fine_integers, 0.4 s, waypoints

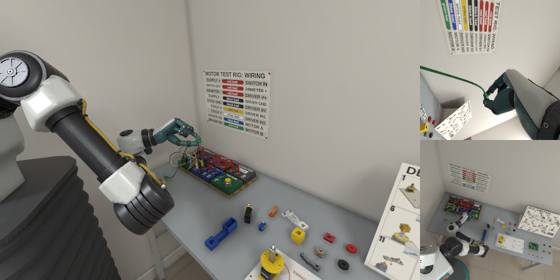R 173 -507 304, -45 -83 -34, 58 -56 59, 1, tips 15 34 124, 16 55 126, 6 45 63, -10 43 56, -22 42 52. Base. Camera -463 -476 580, 91 -11 -41, -15 -99 -7
17333,-50680,30369,19921,3904,-9109,99,1491,3368,12388,1648,5481,12597,629,4452,6321,-1022,4273,5647,-2194,4203,5153,0,0,0

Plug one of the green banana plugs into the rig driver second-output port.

19329,-48345,40788,18170,2395,-7589,0,1587,4192,12144,1768,4648,12325,623,4446,6367,-1017,4252,5654,-2133,4146,5198,17,-8,2
